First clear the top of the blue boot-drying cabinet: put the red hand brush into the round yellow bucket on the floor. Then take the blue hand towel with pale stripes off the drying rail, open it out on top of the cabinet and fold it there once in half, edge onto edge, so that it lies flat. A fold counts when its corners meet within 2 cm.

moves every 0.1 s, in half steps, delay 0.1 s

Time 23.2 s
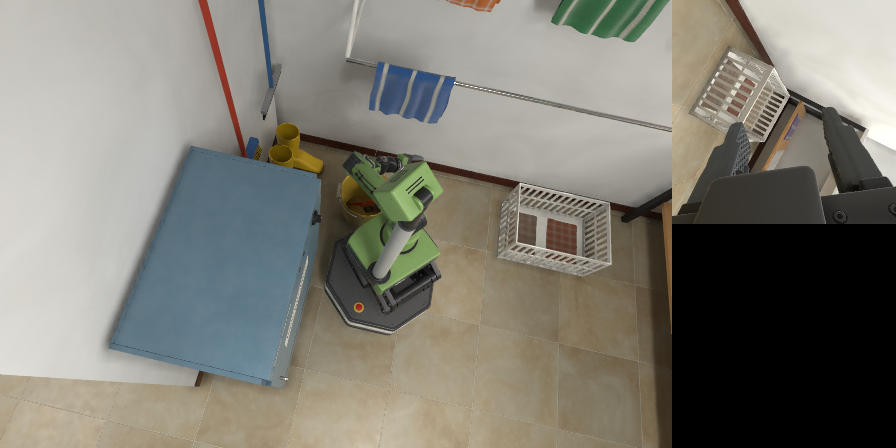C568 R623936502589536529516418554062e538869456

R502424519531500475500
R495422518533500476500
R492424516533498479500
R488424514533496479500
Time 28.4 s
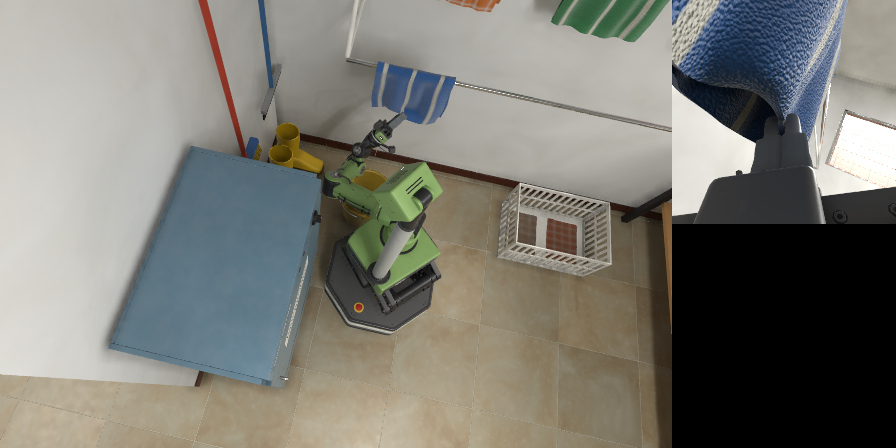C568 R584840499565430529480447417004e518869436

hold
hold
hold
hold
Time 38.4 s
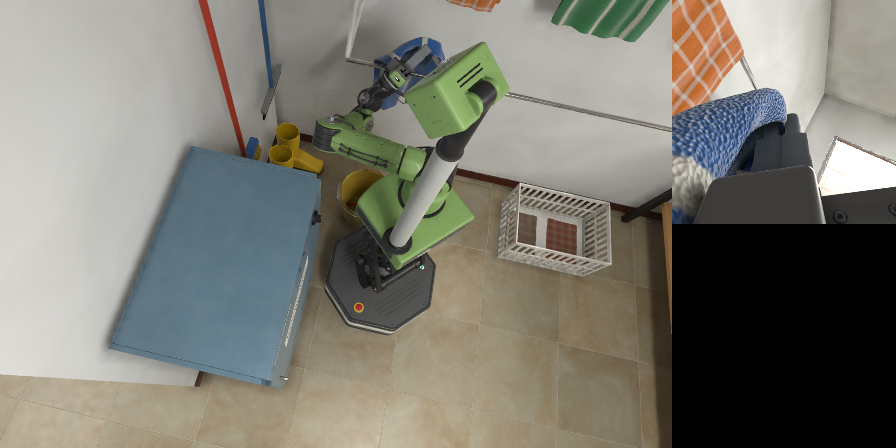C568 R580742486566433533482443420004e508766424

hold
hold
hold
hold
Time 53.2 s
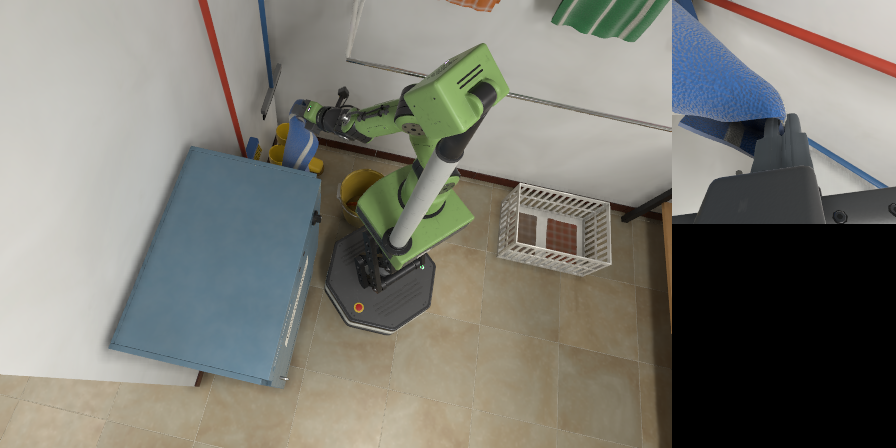C568 R482765443435554553433426493004e552681387

R488512489499460497500
R488510489499458497500
R489512487501458498500
R489510487501458498500
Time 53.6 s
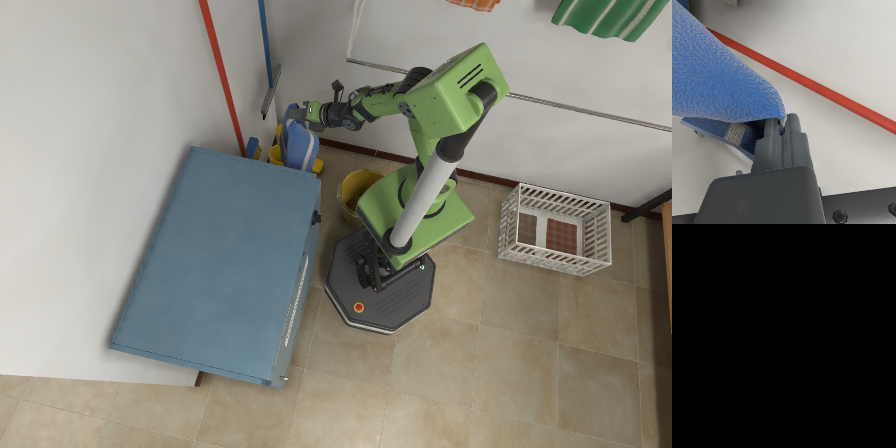C568 R479768441424556533436428474004e551682397

R489512487500458496500
R488512485500458496500
R487514482502458496500
R486516479505458496500
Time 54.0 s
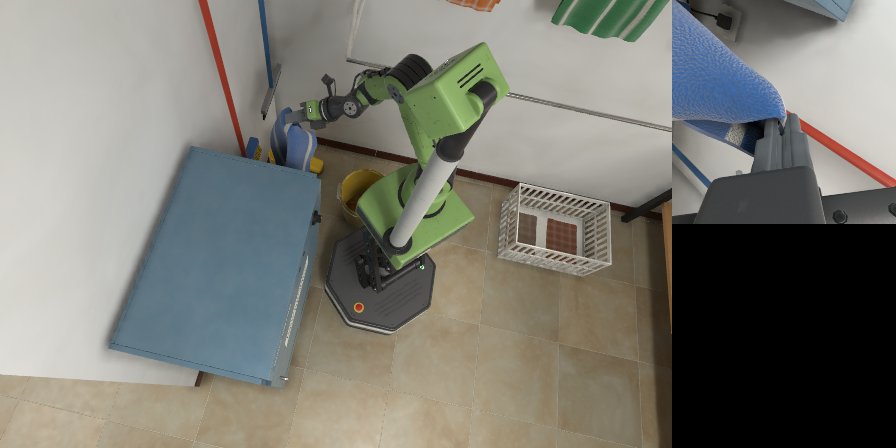C568 R476770439419558513442429459004e548684405

R484518478507458495500
R482520475507460495500
R480522474510462494500
R480522474511462492500e460528508
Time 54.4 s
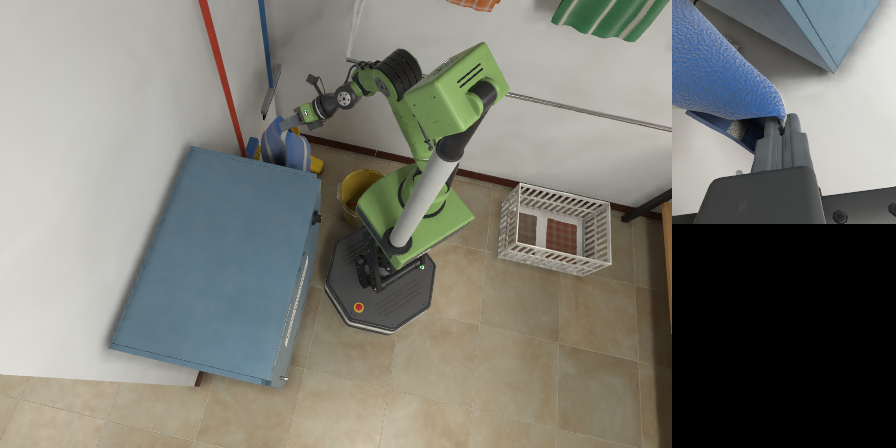C568 R472775434421561493455434440004e543689413

R482520477510468494500e434540484
R486516479509472496500e412554461
R486514479509474496500e410564456
R487510482508476497500e431560469
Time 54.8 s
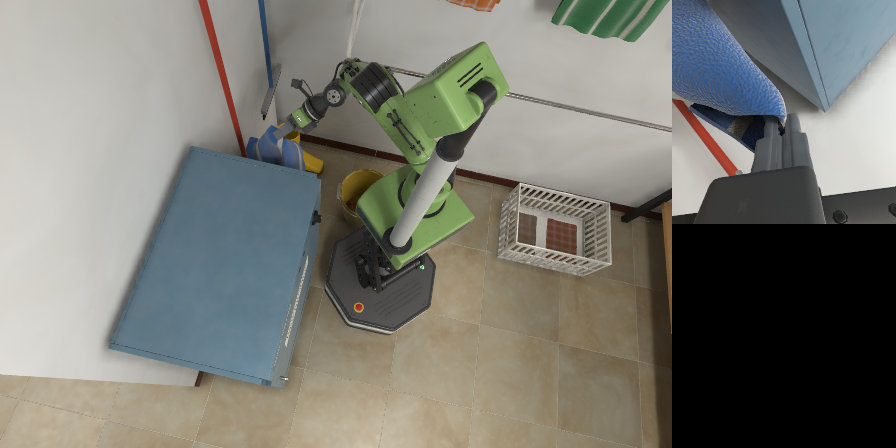C568 R468779430427566480467441427004e530697411

R489508486506480497500e455544486
R497504492503488499500e479524496
R502498496
hold
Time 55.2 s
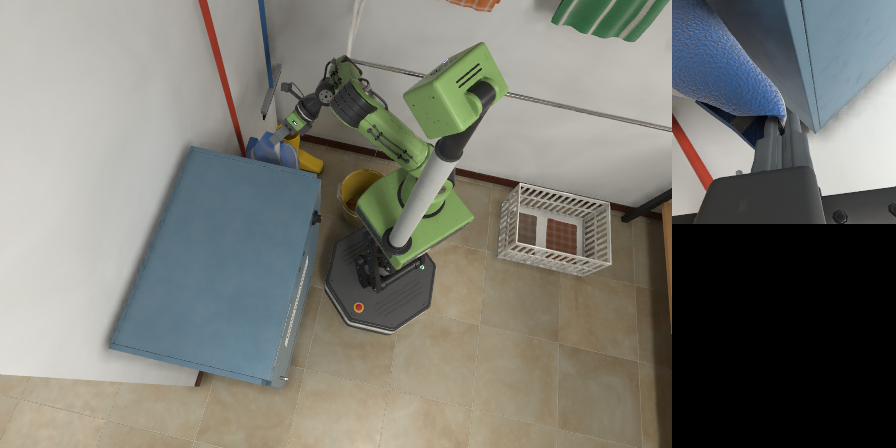C568 R466782427432568474474444421004e520706406

hold
hold
hold
R503498499
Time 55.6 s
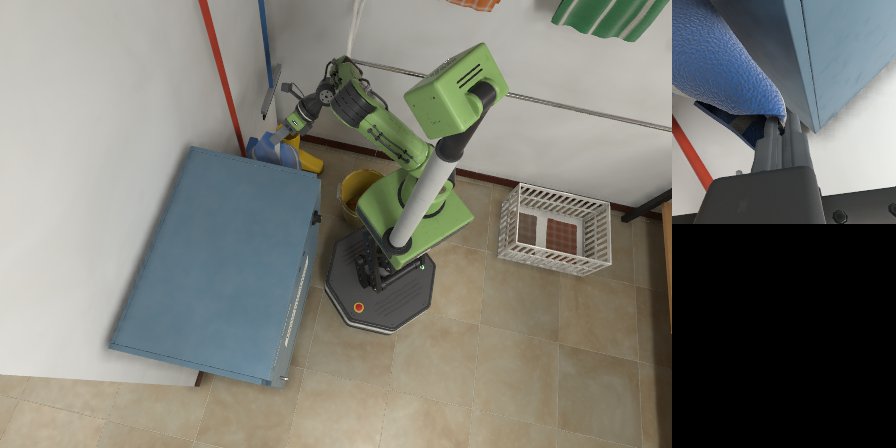C568 R466781427431568474474444421004e520706406

hold
hold
hold
hold
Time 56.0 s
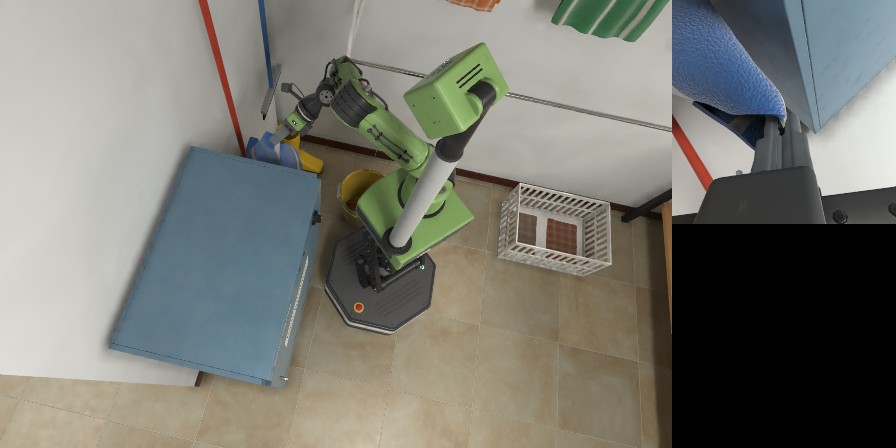C568 R466782427431568474474444422004e520706406

hold
hold
hold
hold
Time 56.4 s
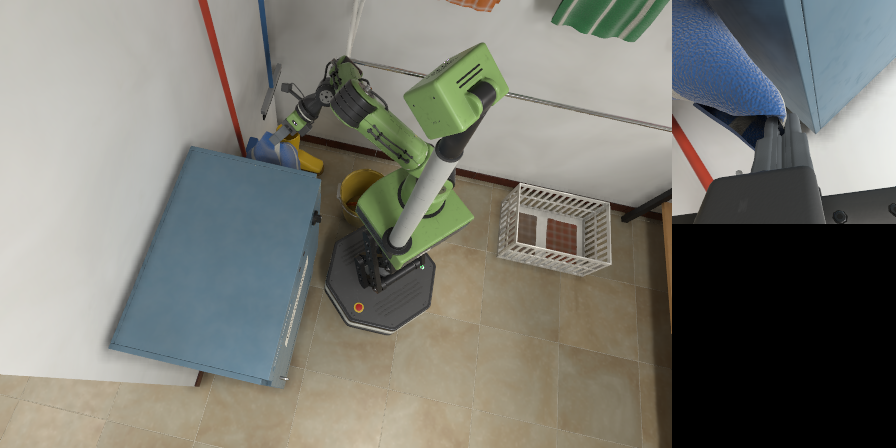C568 R466782427431568474474444422004e520706406

hold
hold
hold
hold
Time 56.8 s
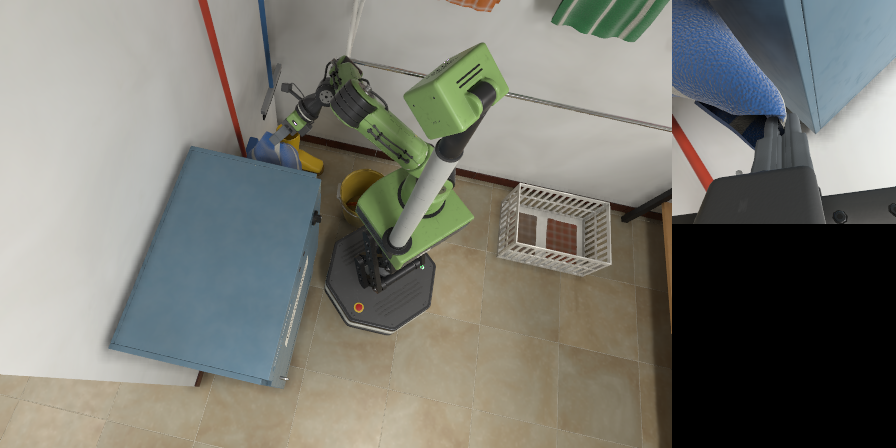C568 R466782427431568474474444422004e520706406

hold
hold
hold
hold
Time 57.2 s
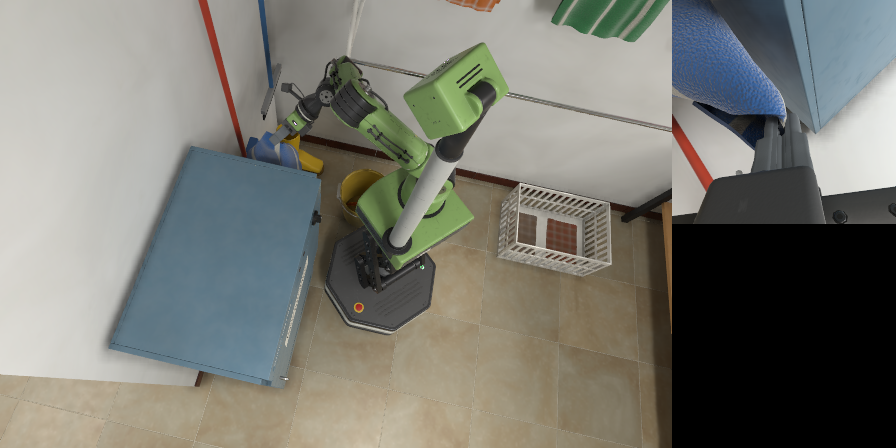C568 R466782427431568474474444422004e520706406

hold
hold
hold
hold
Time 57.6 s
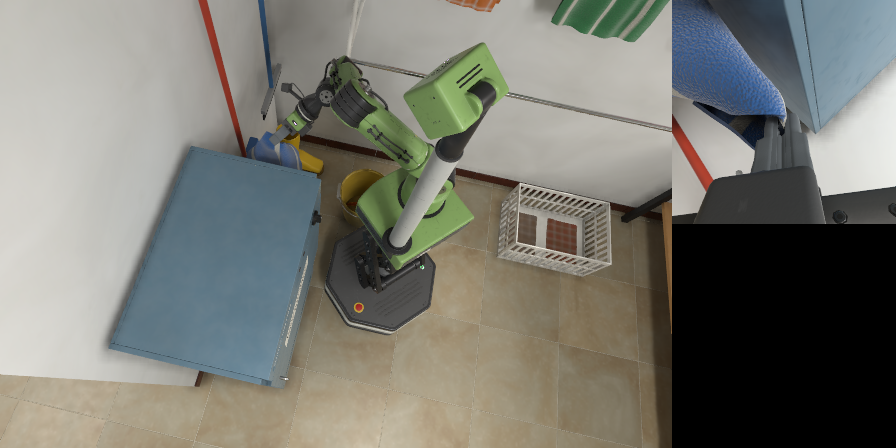C568 R466782427431568474474444422004e520706406

hold
hold
hold
hold
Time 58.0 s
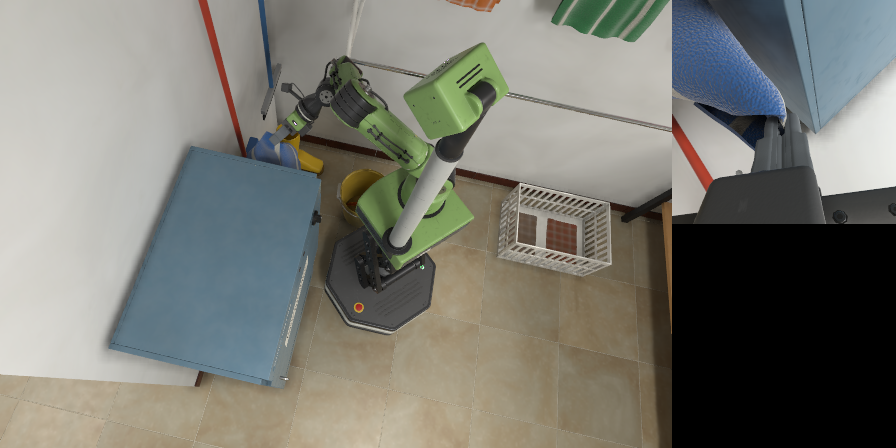C568 R466782427431568474474444422004e520706406

hold
hold
hold
hold
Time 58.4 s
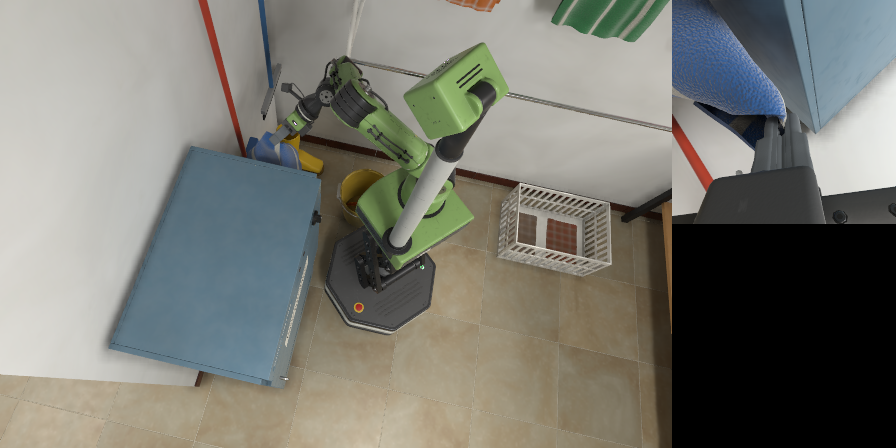C568 R466782427431568474474444422004e520706406

hold
hold
hold
hold
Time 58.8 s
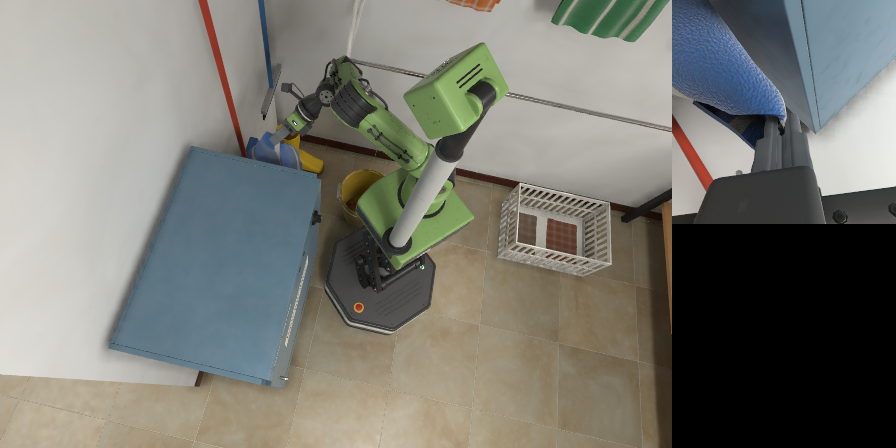C568 R466782427431568474474444422004e520706406

hold
hold
hold
hold
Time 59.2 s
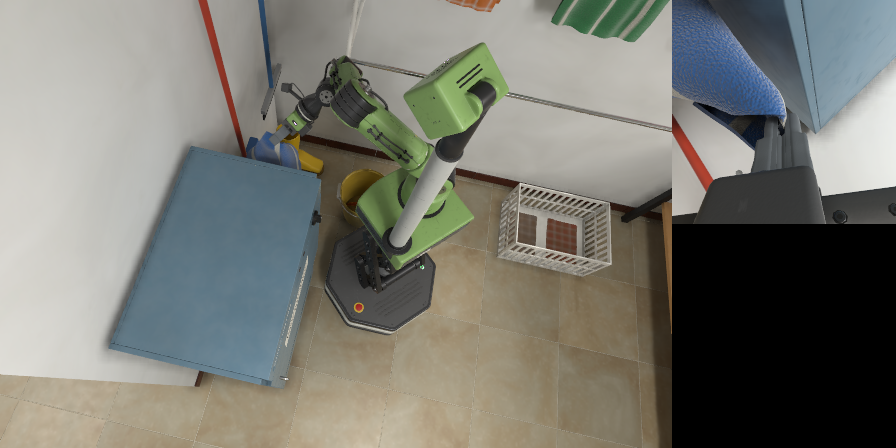C568 R466782427431568474474444422004e520706406

hold
hold
hold
R497504485510498498500
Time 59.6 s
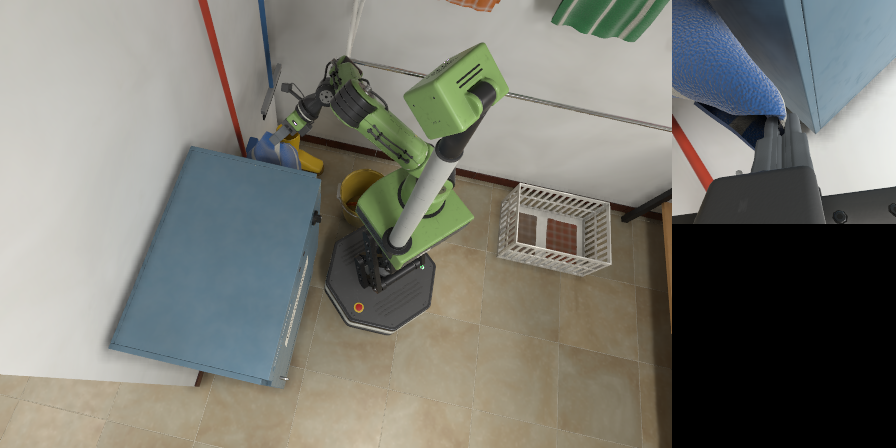C568 R466782427431568474474444422004e520706406

R491510470519498494500e500486444
R485514459526500493500e506478424
R486514457527500491500
R487512455527500491500
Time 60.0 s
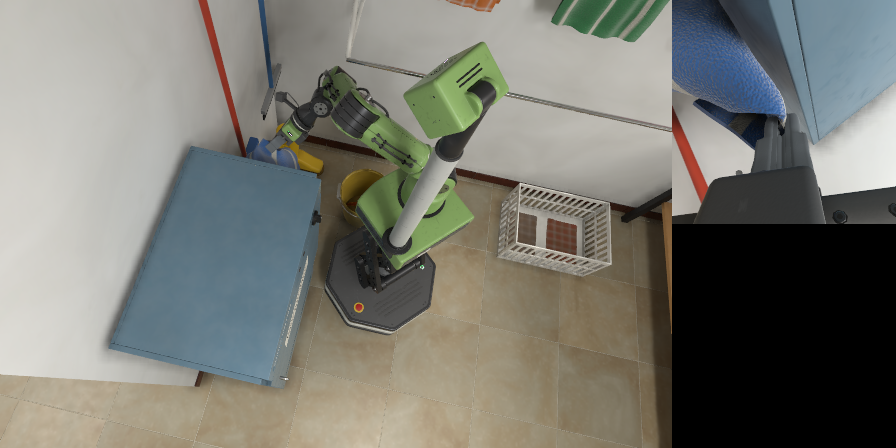C568 R462785420435574484473457414004e520703393

R486510457527500491500
R487506455526500493500
R488504449522498493500
R488502449517498493500
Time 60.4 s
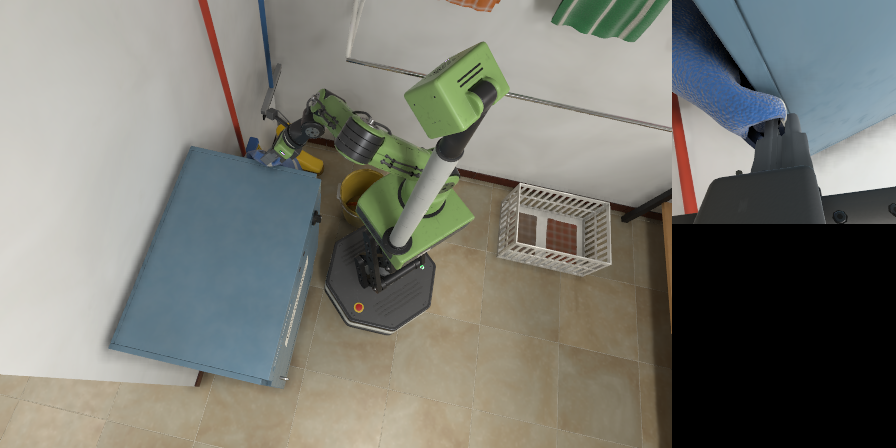C568 R459786411439579497471475408004e523703375

R488502444513498493500
R487502439508496493500
R487502435503496490500
R486502432500494491500
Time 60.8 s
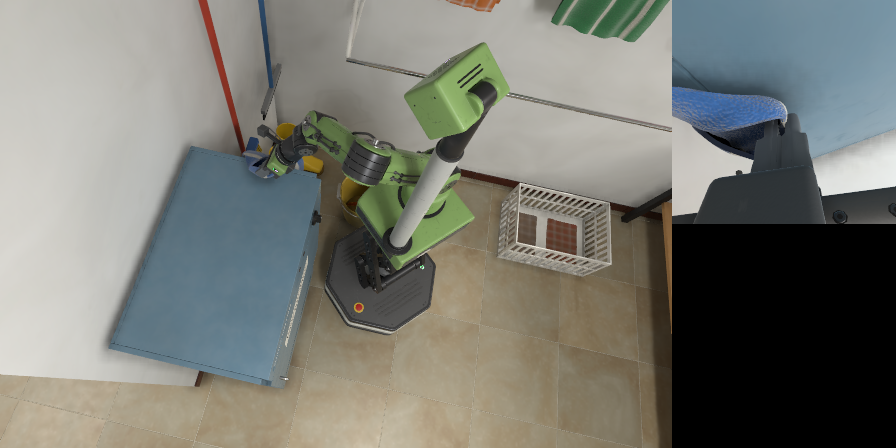C568 R456786399443582501472482406004e526703364

R486502432497494492500
R488502437497496494500
R492502446497496494500
R495502466
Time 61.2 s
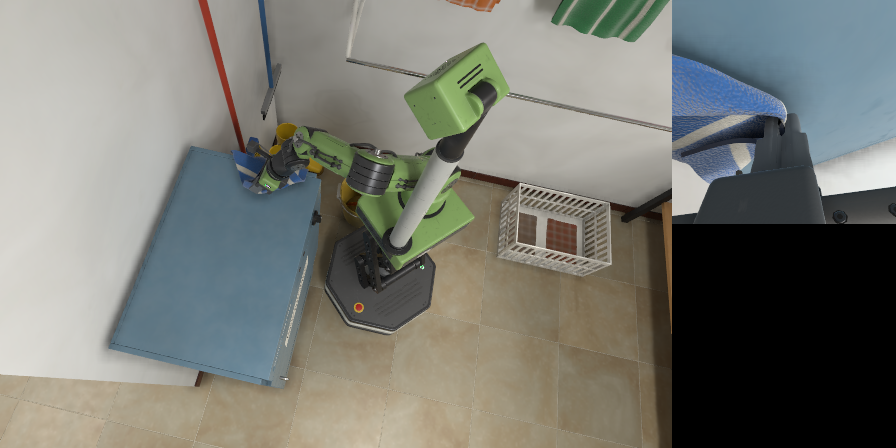C568 R453786387447585499474482405004e528704359

Re496510491
R504502497
hold
hold
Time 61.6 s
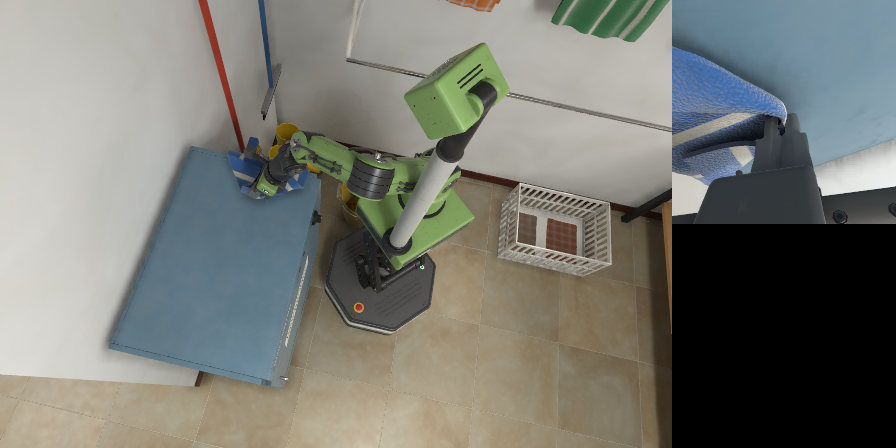C568 R452786385447585498475482405004e528705358

hold
hold
hold
hold
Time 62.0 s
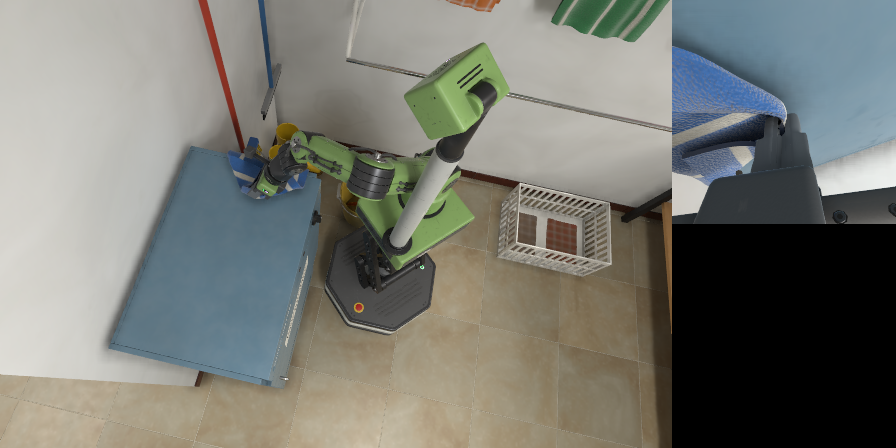C568 R452786385447585498475482405004e528705358

hold
hold
hold
hold
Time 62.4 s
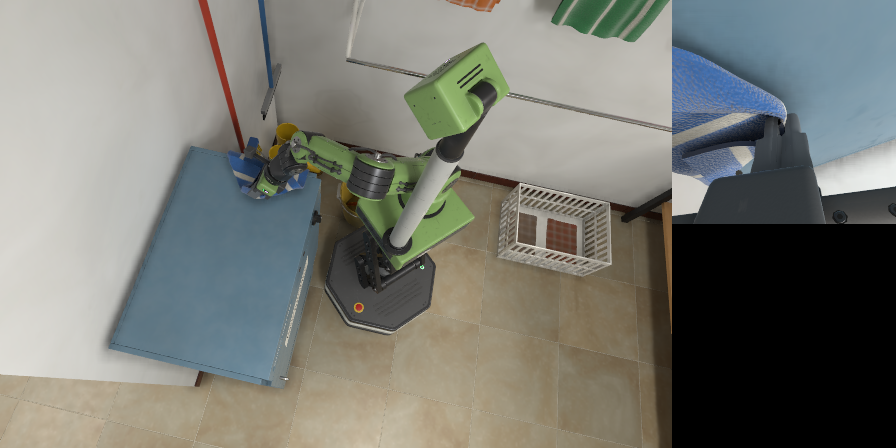C568 R452786385447585498475482405004e528705358

hold
hold
hold
hold
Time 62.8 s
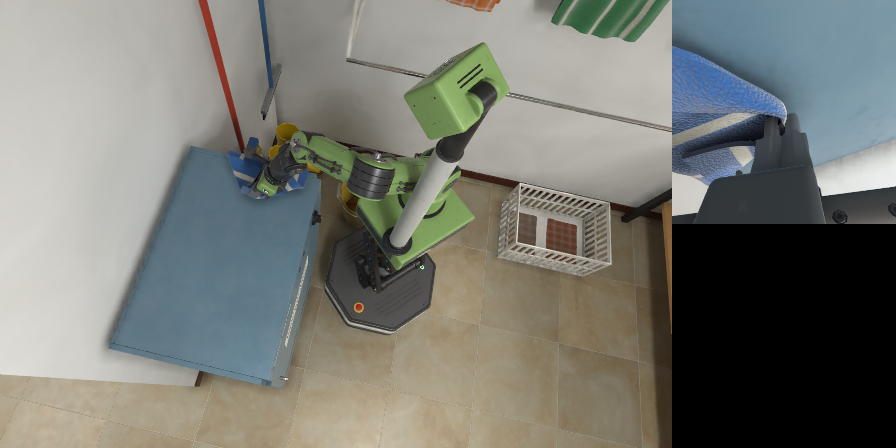C568 R452786385447585498475482405004e528705358

hold
hold
hold
hold
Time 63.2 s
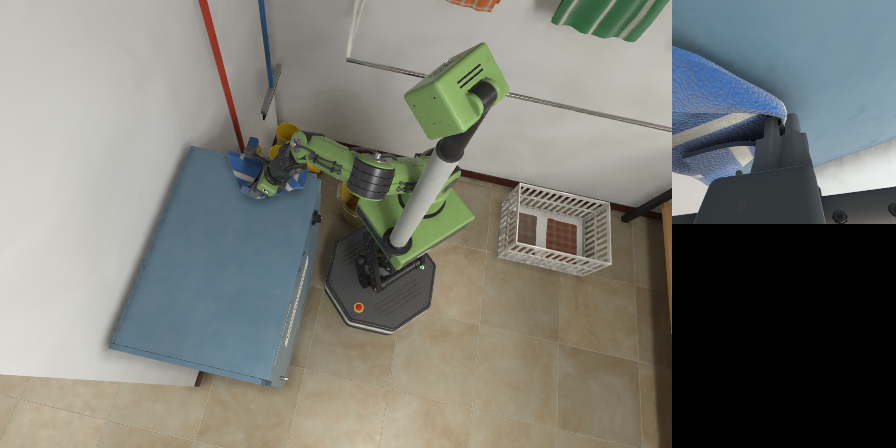C568 R452786385447585498475482405004e528705358

hold
hold
hold
hold
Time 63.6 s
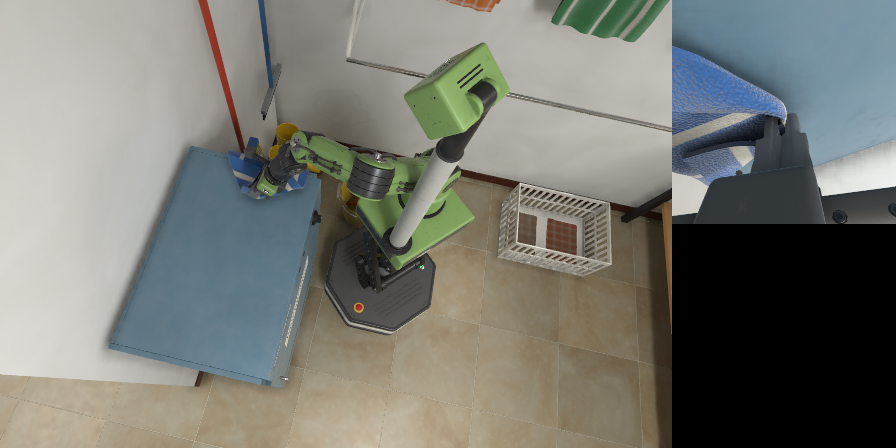C568 R452786385447585498475482405004e528705358

hold
hold
hold
hold
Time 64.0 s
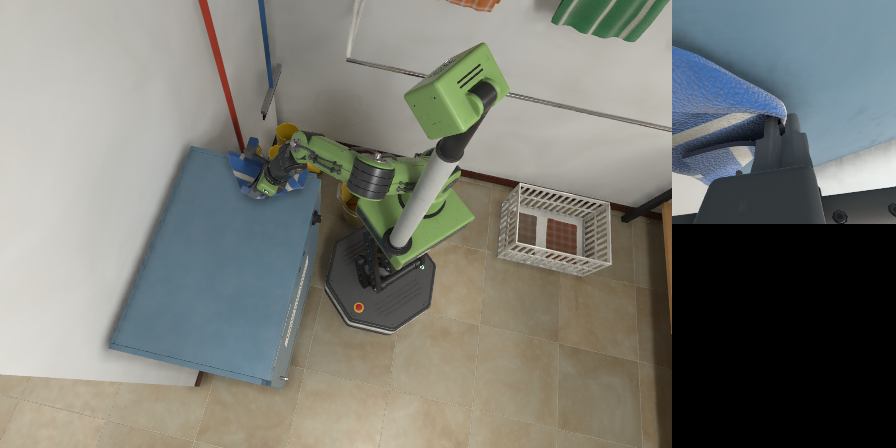C568 R452786385447585498475482405004e528705358

hold
Re501494512
Re505480525
Re507472538
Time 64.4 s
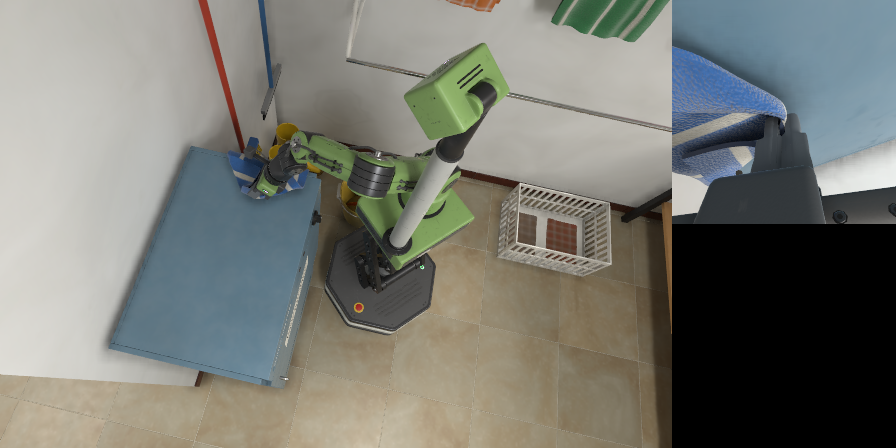C568 R452787385447585498475482405004e529703360

Re507472542
Re506476541
Re504480540
Re503482542
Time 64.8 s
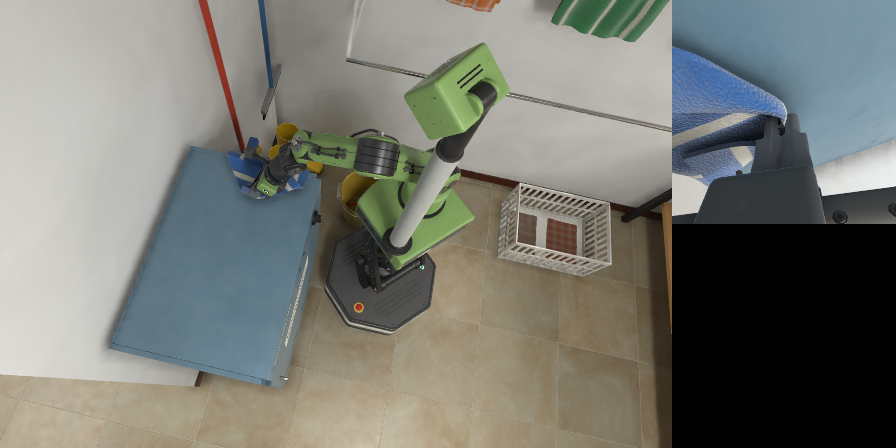C568 R452786385447585498475482405004e531697368

Re501484541
Re501488541
R504502497e500490538
R498502478500500500500
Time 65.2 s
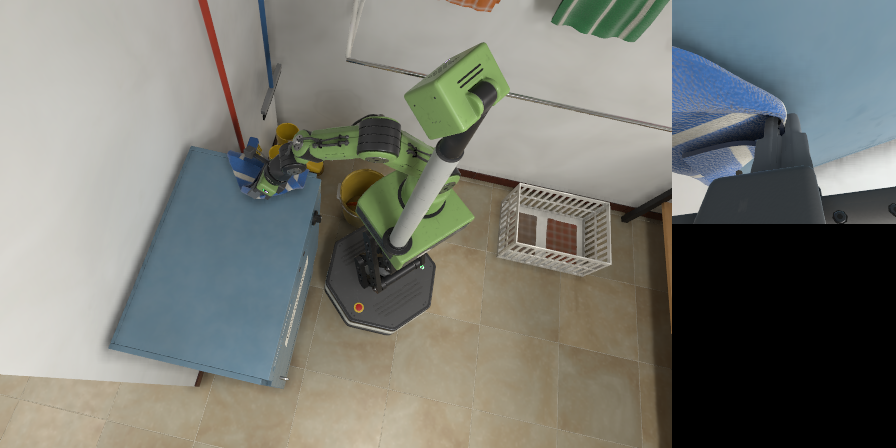C568 R452787385447585498475482405004e532694377

R494500452502500501500
R487502426503500504500
R485500416503500504500
R485500411503500504500
